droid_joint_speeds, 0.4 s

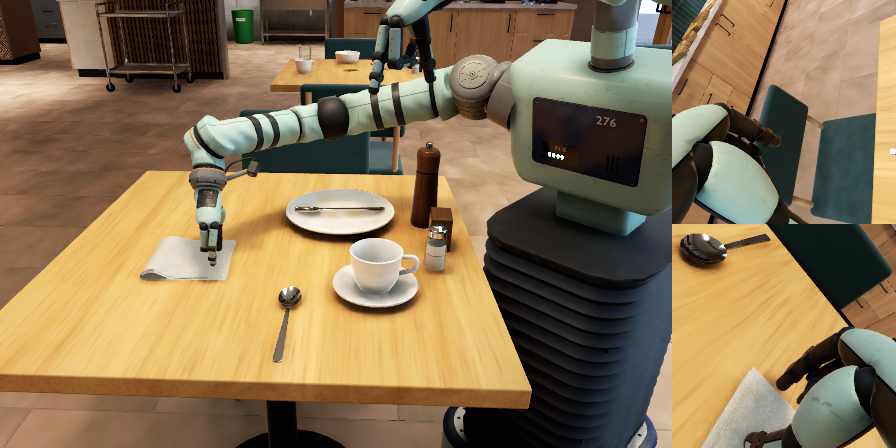R joints 57 66 -29 64 120 -79 -27, 635 -403 34, 0 0 -100, 67 74 0, 26, tips 13 13 104, 13 65 105, 5 37 62. L joints 138 34 -74 76 123 -113 109, 557 -56 375, 0 0 -100, -100 0 0, 61, tips 13 10 103, 13 -89 104, 5 -36 63. Torso joints 131. Camera 1046 359 492, -61 -66 -43, -74 68 0

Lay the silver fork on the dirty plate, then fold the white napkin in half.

[-0.07, -0.06, 0.01, -0.04, -0.04, 0.07, -0.09, 0.66, 0.003, -0.002, 0.000, 0.000, 0.000, 0.000, 0.000, 0.000, 0.000, -0.02, 0.00, 0.00, 0.05, -0.03, 0.04, 0.04, 0.27, 0.000, -0.005, 0.002, -0.001, 0.005, 0.002, 0.000, 0.000, 0.000, 0.000]
